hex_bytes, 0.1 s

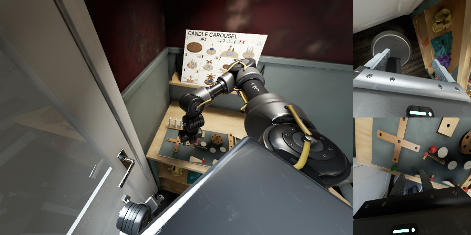R 65 609 382, -2 99 12, 95 -1 30, 38. L -111 689 90, 9 97 24, 72 -23 66, 110. Base. Head -38 47. Camera 749, 0 73 69, 100 0 0

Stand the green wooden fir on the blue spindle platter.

8116F18457FD80C855A7B800800800800800800000800800800800800
